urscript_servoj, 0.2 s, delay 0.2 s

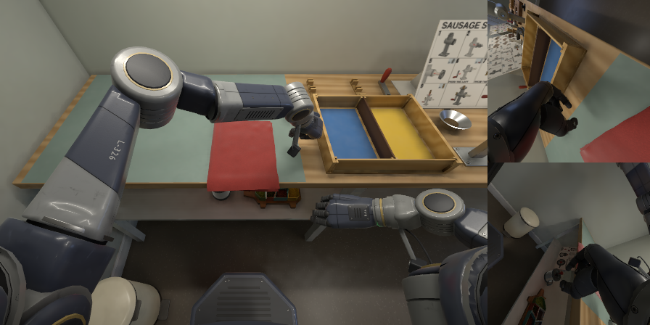R joints 99 88 -125 120 136 -39 -118, 297 -207 892, 34 24 -91, -7 97 23, 12, tips 15 28 124, 15 66 126, 7 44 74, -10 40 66, -21 39 59. L joints -16 95 -119 54 95 -38 -29, 570 -180 917, 50 21 -84, 0 97 24, 12, tips 15 -28 124, 15 -66 125, 7 -44 74, -10 -40 66, -22 -39 59. Torso joints 577. Base. Head 0 55. Camera 105 -2 1428, 57 0 -82, 0 -100 0
servoj([1.7208, 1.5335, -2.1825, 2.0921, 2.3666, -0.6853, -2.0553]) # right
rq_move(223) # right
set_thumb([0.015, 0.028, 0.124]) # right
set_index([0.015, 0.066, 0.126]) # right
set_middle([0.007, 0.044, 0.074]) # right
set_ring([-0.010, 0.040, 0.066]) # right
set_little([-0.021, 0.039, 0.059]) # right
servoj([-0.2731, 1.6613, -2.0720, 0.9369, 1.6650, -0.6615, -0.5086]) # left
rq_move(223) # left
set_thumb([0.015, -0.028, 0.124]) # left
set_index([0.015, -0.066, 0.125]) # left
set_middle([0.007, -0.044, 0.074]) # left
set_ring([-0.010, -0.040, 0.066]) # left
set_little([-0.022, -0.039, 0.059]) # left
set_torso([0.577])
set_base([0.000, 0.000, 0.0000])
set_head([0.0005, 0.9584])

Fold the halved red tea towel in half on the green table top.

servoj([1.6778, 1.4928, -2.1321, 2.0646, 2.0971, -0.6777, -1.8098]) # right
set_middle([0.007, 0.044, 0.073]) # right
servoj([-0.2727, 1.6451, -2.0647, 0.9314, 1.6474, -0.6587, -0.5059]) # left
set_index([0.015, -0.065, 0.125]) # left
set_ring([-0.010, -0.041, 0.065]) # left
set_little([-0.021, -0.040, 0.058]) # left
set_torso([0.584])
set_base([0.000, 0.000, -0.0004])
